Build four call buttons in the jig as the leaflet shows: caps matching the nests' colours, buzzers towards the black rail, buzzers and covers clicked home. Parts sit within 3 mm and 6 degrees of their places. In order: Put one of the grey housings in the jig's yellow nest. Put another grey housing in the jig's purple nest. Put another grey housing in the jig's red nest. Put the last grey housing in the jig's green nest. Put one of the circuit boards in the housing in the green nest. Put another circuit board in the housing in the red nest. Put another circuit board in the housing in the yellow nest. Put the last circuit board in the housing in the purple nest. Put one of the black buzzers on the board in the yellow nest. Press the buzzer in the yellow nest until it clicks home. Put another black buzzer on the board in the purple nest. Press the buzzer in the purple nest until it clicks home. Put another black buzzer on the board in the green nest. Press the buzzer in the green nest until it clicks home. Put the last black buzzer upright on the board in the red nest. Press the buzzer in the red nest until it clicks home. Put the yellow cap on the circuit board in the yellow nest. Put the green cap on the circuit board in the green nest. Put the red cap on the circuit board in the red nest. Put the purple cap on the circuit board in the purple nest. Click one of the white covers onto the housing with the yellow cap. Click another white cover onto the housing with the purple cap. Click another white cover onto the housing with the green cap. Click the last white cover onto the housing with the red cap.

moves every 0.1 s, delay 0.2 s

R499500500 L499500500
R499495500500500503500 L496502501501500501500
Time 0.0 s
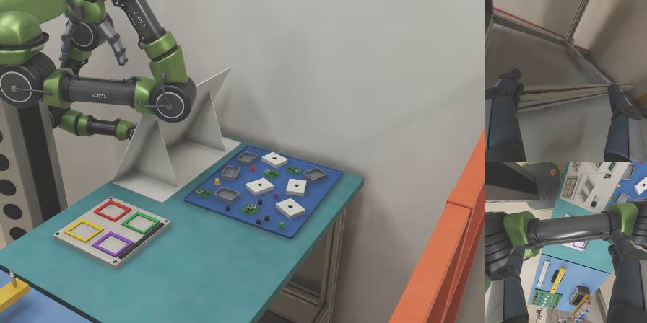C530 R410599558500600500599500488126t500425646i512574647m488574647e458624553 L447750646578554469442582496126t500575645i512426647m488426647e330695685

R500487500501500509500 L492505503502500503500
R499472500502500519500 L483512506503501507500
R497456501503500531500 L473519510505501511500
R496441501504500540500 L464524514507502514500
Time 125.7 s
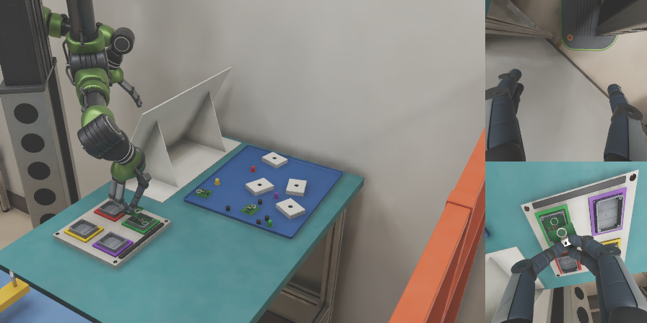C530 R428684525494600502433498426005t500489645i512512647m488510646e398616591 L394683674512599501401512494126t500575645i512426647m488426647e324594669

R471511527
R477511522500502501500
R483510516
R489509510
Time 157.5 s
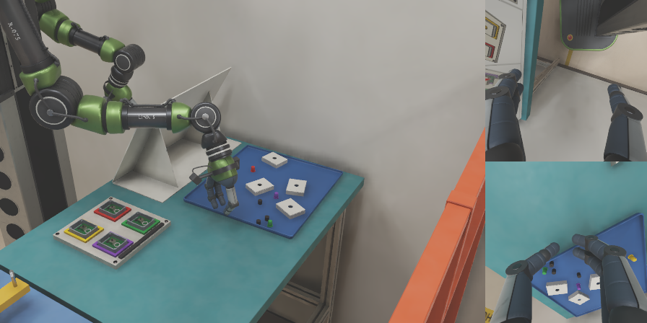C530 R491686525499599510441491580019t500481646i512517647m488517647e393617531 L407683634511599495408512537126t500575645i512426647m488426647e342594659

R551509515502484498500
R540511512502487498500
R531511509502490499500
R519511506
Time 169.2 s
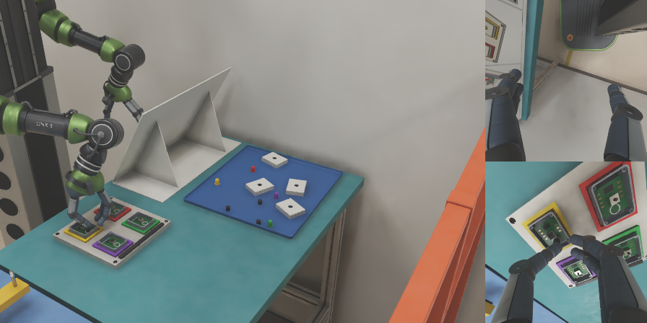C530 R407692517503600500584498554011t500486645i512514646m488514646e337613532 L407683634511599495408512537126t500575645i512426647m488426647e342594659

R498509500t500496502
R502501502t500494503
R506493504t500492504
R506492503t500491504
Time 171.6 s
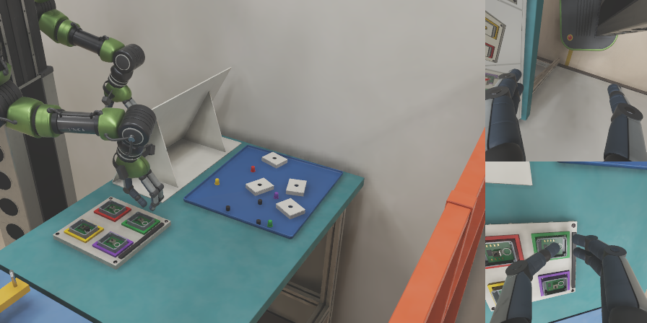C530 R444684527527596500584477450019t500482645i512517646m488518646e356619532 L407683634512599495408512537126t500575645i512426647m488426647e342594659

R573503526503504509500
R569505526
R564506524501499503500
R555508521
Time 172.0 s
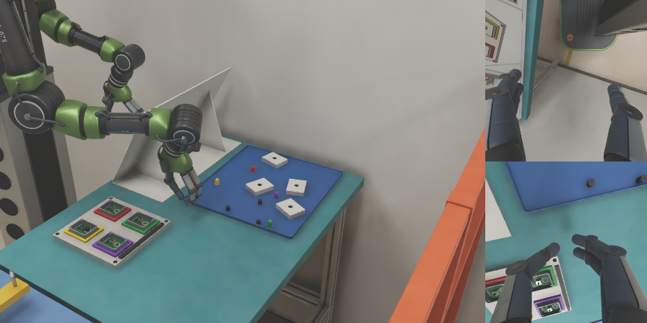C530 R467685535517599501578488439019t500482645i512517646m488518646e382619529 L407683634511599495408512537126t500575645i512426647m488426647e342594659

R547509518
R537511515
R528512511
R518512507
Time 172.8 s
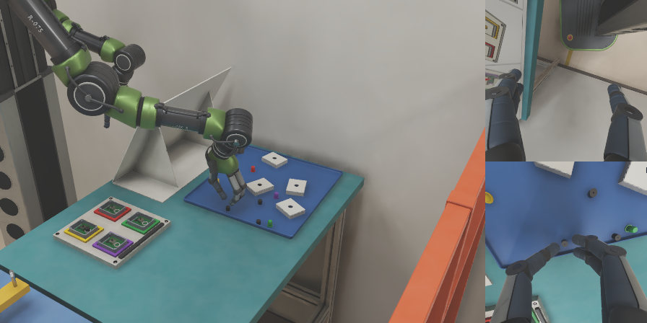C530 R492693544515599502579489439019t500482645i512517646m488518646e415609531 L407683634511599495408512537126t500575645i512426647m488426647e342594659

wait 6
R498499500
hold
hold
hold
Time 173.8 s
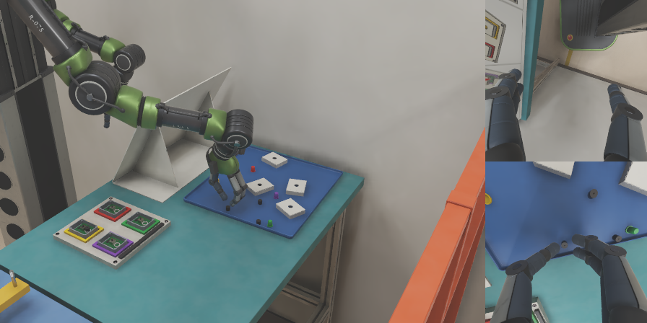C530 R492693544515599502579489439019t500482645i512517646m488518646e416608531 L407683634511599495408512536126t500575645i512426647m488426647e342594659

R498507499
R498513500
R498516500
R499512500
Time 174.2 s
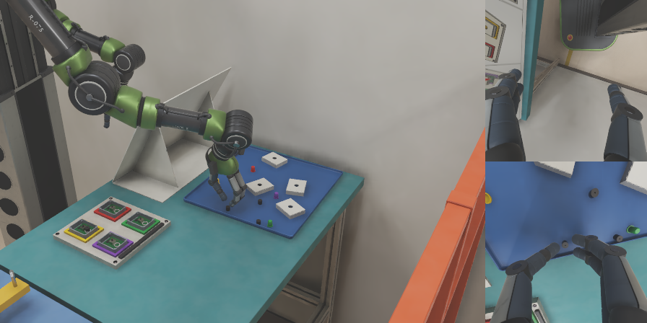C530 R492694544514599502579489439019t500482645i512517646m488518646e416608531 L407683634511599495408512537126t500575645i512426647m488426647e342594659

R499507500
hold
hold
hold
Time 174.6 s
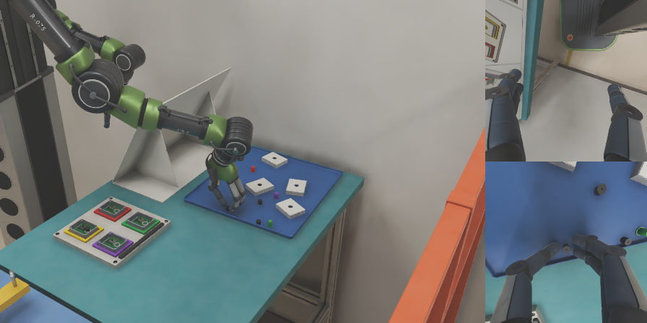C530 R492698545514599502579490439019t500482645i512517646m488518646e418607531 L407683634511599495408512537126t500575645i512426647m488426647e342594659

Rt500504500i500496500m500496500
hold
Rt500504500i500496500m500496500
Rt500504500i500496500m500495500
Rt500504500i500496500
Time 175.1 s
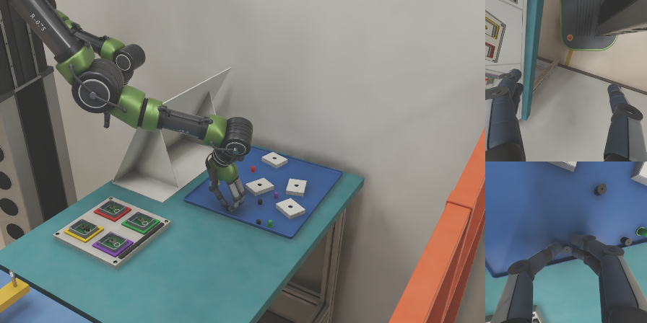C530 R492698545515599502579489439013t500485645i512514646m488515646e418607531 L407683634511599495408512537126t500575645i512426647m488426647e342594659

Rt500502500i500499500m500499500
Rt500505498i500497499m500497499
Ri500497499m500496498
Rt500505498i500496499m500495498
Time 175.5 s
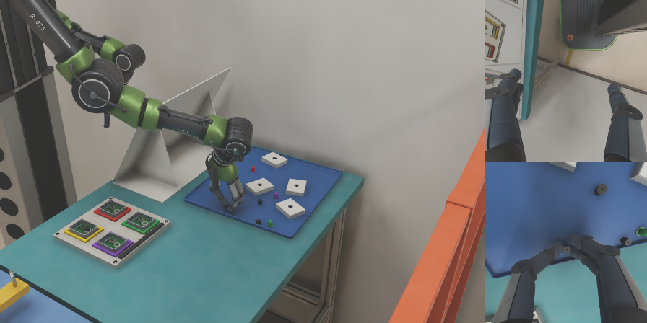C530 R492698545515599502579489439007t500488645i512511646m488512647e418607531 L407683634511599495408512537126t500575645i512426647m488426647e342594659

Rt500503499
Rm500495498
R499498499
R499495499
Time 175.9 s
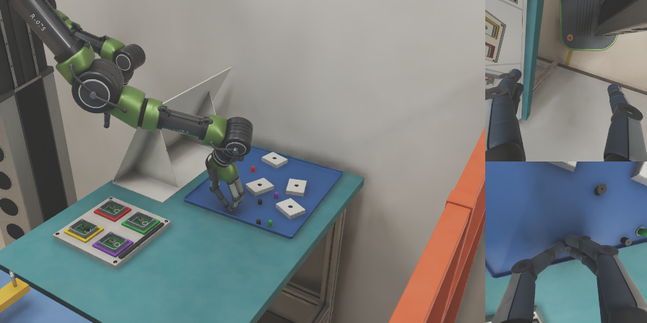C530 R492698545515599502579489439003t500490644i512507645m488512646e418607531 L407683634511599495408512537126t500575645i512426647m488426647e342594659

R497488498
R494481497500502500500
R484476490500507500500
R473474483500512500500
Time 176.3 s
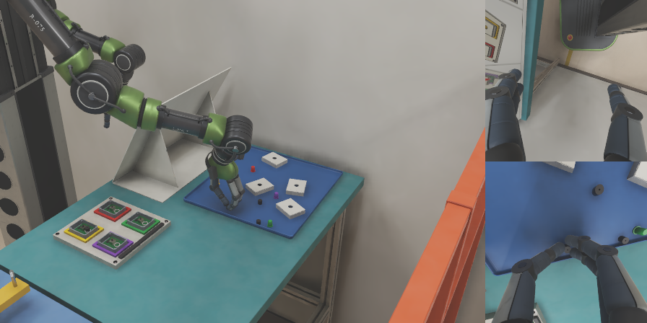C530 R492696544515599502579489439003t500490645i512507645m488512646e417608531 L407683634511599495408512537126t500575645i512426647m488426647e342594659

R460476475500517500500
R452480469500521500500
R446485465500523500500
R445489464500524500500
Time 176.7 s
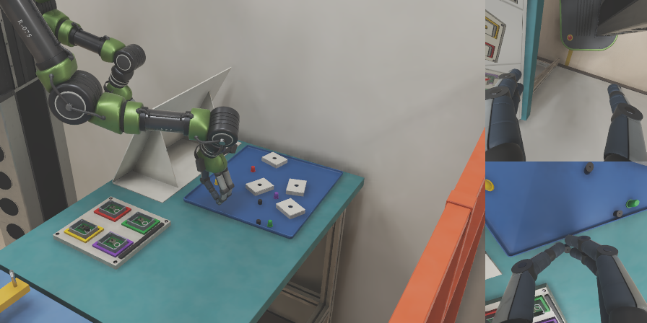C530 R483688539515599500570489429003t500490645i512507645m488512646e405613529 L407683634511599495408512537126t500575645i512426647m488426647e342594659

R444492464500525500500
R444494464500525500500
R444497464500525501500
R445499464500525501500
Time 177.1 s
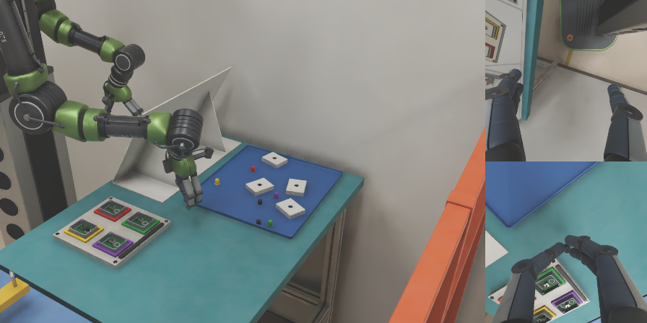C530 R465684527515599496548489413003t500490645i512507645m488512646e384619528 L407683634511599495408512536126t500575645i512426647m488426647e342594659

R446501465499524501500
R448502466499523500500
R452504469499522500500
R456506472499520500500
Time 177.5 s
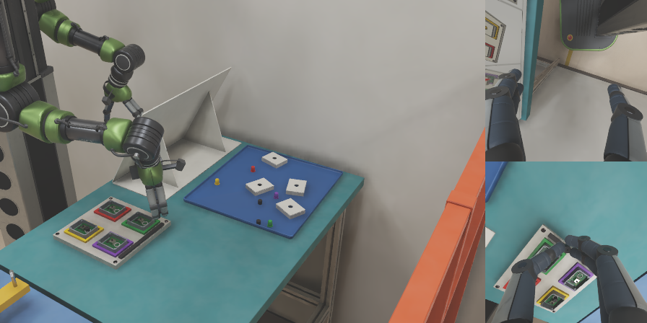C530 R447684515512599492522490403003t500490645i512507645m488512646e366620532 L407683634511599495408512536126t500575645i512426647m488426647e342594659

R463507476499517500500
R468508479499514501500
R475510483500511501500
R480511486500509501500
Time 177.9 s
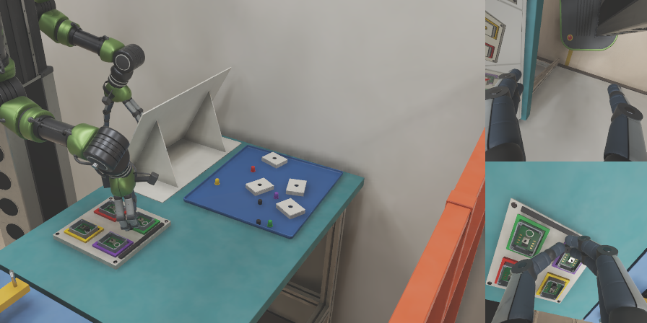C530 R433686506511599490500490401003t500490645i512507645m488512646e355618540 L407683634511599495408512536126t500575645i512426647m488426647e342594659

R487511491500506500500
R492509495499504500500
hold
hold
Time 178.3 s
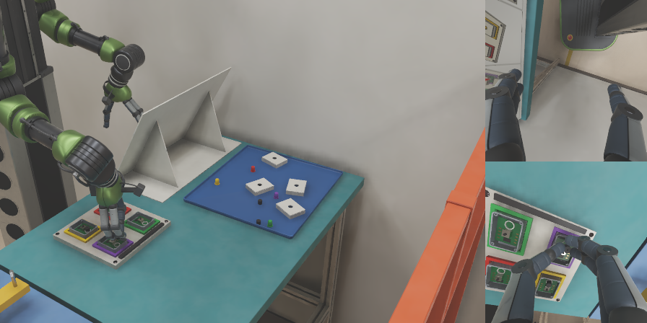C530 R426689502509599489490490401003t500490645i512507645m488512646e354617544 L407683634511599495408512537126t500575645i512426647m488426647e342594659

hold
R500500500
hold
Rm500494498
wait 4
R501500500
hold
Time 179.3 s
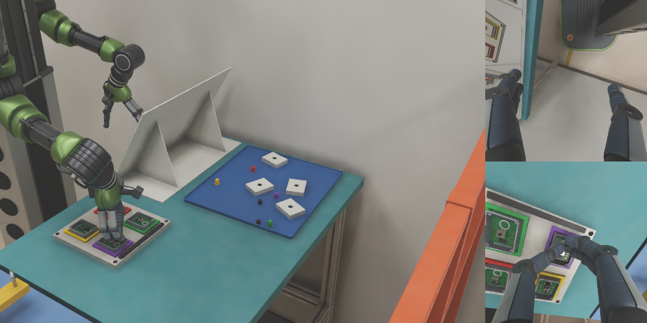C530 R426690501509599488489489401003t500490645i512507645m488512646e354617545 L407683634511599495408512537126t500575645i512426647m488426647e342594659

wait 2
R500502502499499501500
R500503503497498502500
R500505503497498503500
R500507502
R500508500
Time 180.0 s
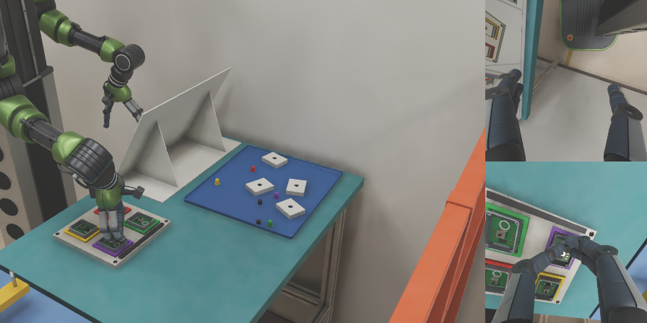C530 R426691502508599487490488401003t500490645i512507645m488512646e353617544 L407683634511599495408512537126t500575645i512426647m488426647e342594659

R500507500
R500505500
hold
hold
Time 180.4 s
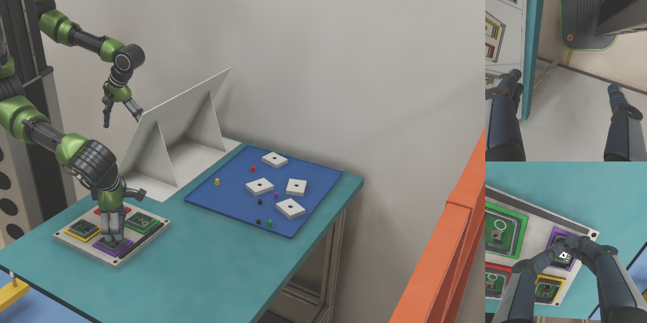C530 R426693502506599486491486401003t500490645i512507645m488512646e353617543 L407683634511599495408512537126t500575645i512426647m488426647e342594659

hold
Rt500501500m500497499
R500500500t500501500m500499500
Rt500499500i500502500m500502500
Rt500497500i500503500m500503500
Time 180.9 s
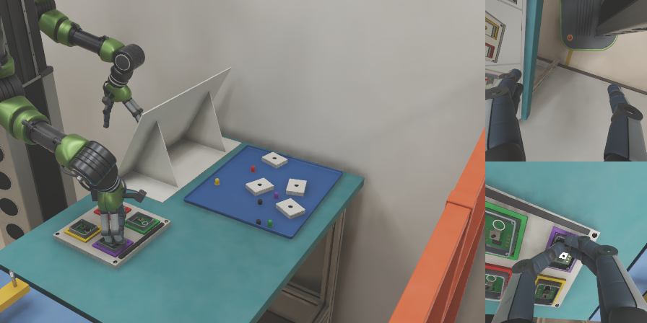C530 R426693502506599485491486401003t500489645i512507645m488512646e353617543 L407683634511599495408512537126t500575645i512426647m488426647e342594659

hold
Rt500498500
R500499500m500499500
R500496500t500498500
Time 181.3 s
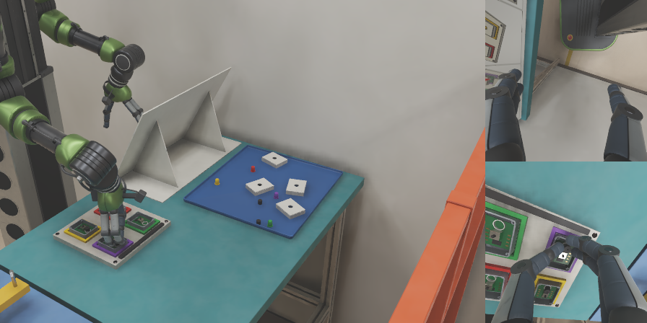C530 R426693502506599486491486401007t500488644i512509645m488515647e353617543 L407683634511599495408512537126t500575645i512426647m488426647e342594659

R500493500
R500489500i500502501
R500490500t500499501i500503501
R500493500i500504501
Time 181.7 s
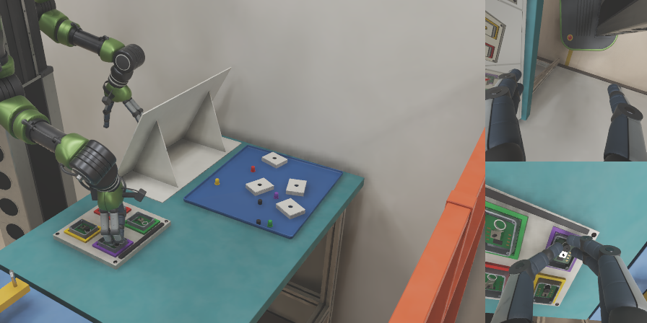C530 R426692502506599486491486401008t500486644i512509645m488514647e353617543 L407683634511599495408512537126t500575645i512426647m488426647e342594659

Rt500499501i500503501
hold
Rm500501500
Ri500501500
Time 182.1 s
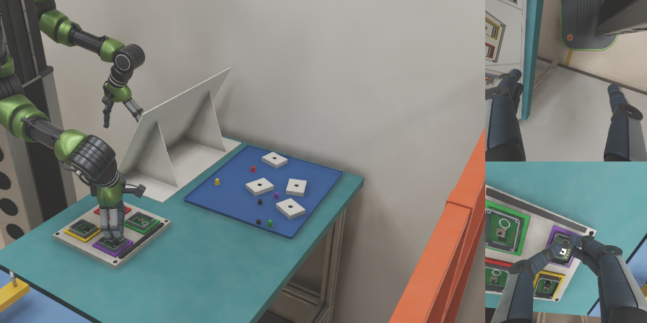C530 R426690502506599486491486401012t500485646i512514646m488514647e353617544 L407683634511599495408512537126t500575645i512426647m488426647e342594659

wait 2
R498500492506500503500
R496501486511500505500
R496502483513500506500
R497505488511500505500
R498507494
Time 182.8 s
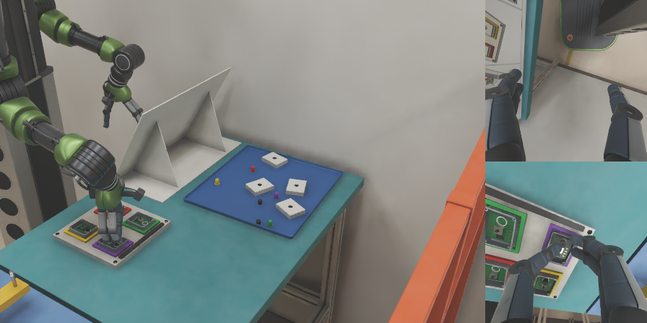C530 R425690500503600493491493401012t500485646i512514646m488515647e356618542 L407683634512599495408512536126t500575645i512426647m488426647e342594659

R498510500
R498511503
R498513505
hold
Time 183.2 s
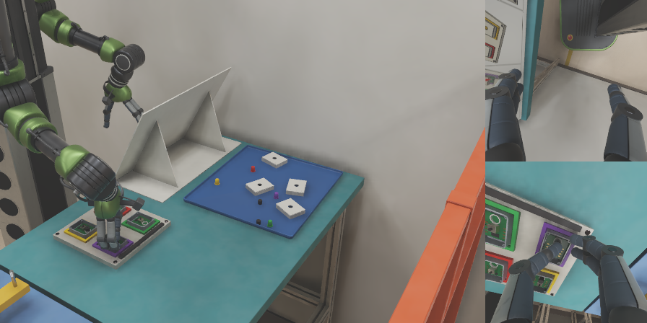C530 R424692498500600500492501400011t500486645i512514646m488515647e362619539 L407683634511599495408512536126t500575645i512426647m488426647e342594659

R498509501t500495502
R499501497t500493504
R499493493t500491504
R500492494t500491504
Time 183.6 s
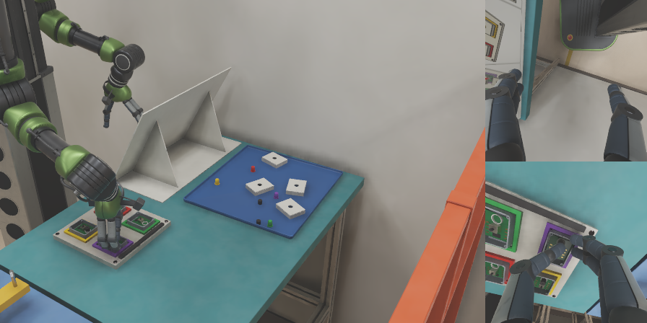C530 R424693499501600501492501400007t500490642i512514646m488515647e362619539 L407683635512599495408513536126t500575645i512426647m488426647e342594659

R500494496t500493503
Rt500499500
Rt500503499
hold
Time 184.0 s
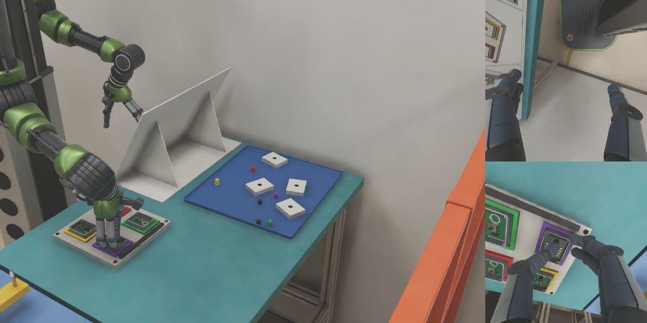C530 R424691497500600500492500400016t500481647i512514646m488515647e362619539 L407683634511599495408512537126t500575645i512426647m488426647e342594659

hold
R506495501t500500499i500502500m500501500
R513490504t500499500
R530486508t500499500
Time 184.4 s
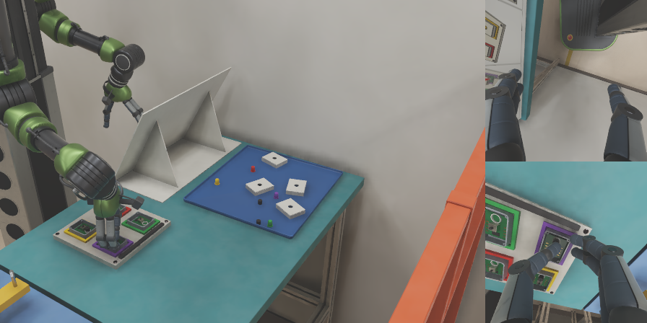C530 R424691497500600500492500400013t500484646i512514646m488515647e362619539 L407683634511599495408512537126t500575645i512426647m488426647e342594659

R547486514
R564488518
R576490521
R582493522
